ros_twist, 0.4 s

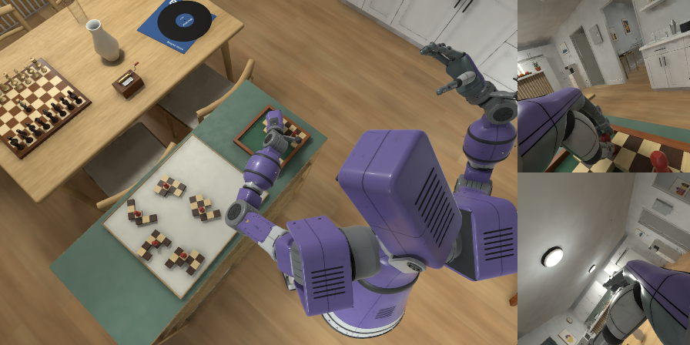R 414 -200 546, 0 99 16, 97 -4 24, 96, tips 15 -12 123, 21 106 124, 4 106 125, -13 107 122. L 602 117 52, 33 -25 -91, -94 -2 -34, 8, tips 15 -33 124, 24 -57 125, 6 -56 125, -10 -37 59. Base. Camera 5 338 1134, 34 -8 -94, -18 -98 2

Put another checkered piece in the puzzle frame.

right_twist: {linear: {x: 0.000, y: 0.000, z: 0.000}, angular: {x: 0.00, y: 0.00, z: 0.00}}
right_gripper: {position: 0.096}
right_thumb: {thumb_x: 0.000, thumb_y: 0.000, thumb_z: 0.000}
right_index: {index_x: 0.000, index_y: 0.000, index_z: 0.000}
right_middle: {middle_x: 0.000, middle_y: 0.000, middle_z: 0.000}
right_ring: {ring_x: 0.000, ring_y: 0.000, ring_z: 0.000}
left_twist: {linear: {x: 0.000, y: 0.000, z: 0.014}, angular: {x: 0.00, y: 0.00, z: 0.00}}
left_gripper: {position: 0.013}
left_thumb: {thumb_x: 0.000, thumb_y: 0.024, thumb_z: 0.006}
left_index: {index_x: 0.002, index_y: -0.015, index_z: 0.003}
left_middle: {middle_x: 0.001, middle_y: -0.014, middle_z: 0.005}
left_ring: {ring_x: 0.000, ring_y: 0.000, ring_z: 0.000}
cmd_vel: {linear: {x: 0.000, y: 0.000}, angular: {z: 0.000}}
